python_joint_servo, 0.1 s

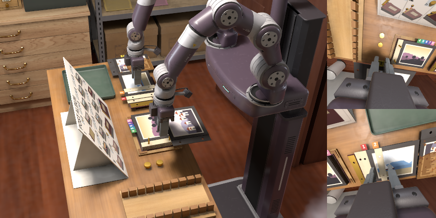R joints 13 25 34 102 1 19 -9, 397 -263 943, 0 0 -100, -7 -100 0, 36. L joints -4 17 28 102 0 32 1, 427 162 1022, 2 0 -100, -5 -100 0, 18. Torso joints 791. Base. Camera 842 1343 2129, -26 -73 -63, -95 32 2
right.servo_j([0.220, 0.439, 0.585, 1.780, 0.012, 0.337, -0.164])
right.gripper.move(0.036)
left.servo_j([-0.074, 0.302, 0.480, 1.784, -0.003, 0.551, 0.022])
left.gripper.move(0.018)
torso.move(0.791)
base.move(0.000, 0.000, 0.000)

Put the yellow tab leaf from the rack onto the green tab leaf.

right.servo_j([0.221, 0.439, 0.585, 1.781, 0.015, 0.337, -0.168])
left.servo_j([-0.166, 0.381, 0.478, 1.720, -0.003, 0.571, 0.115])
left.gripper.move(0.000)
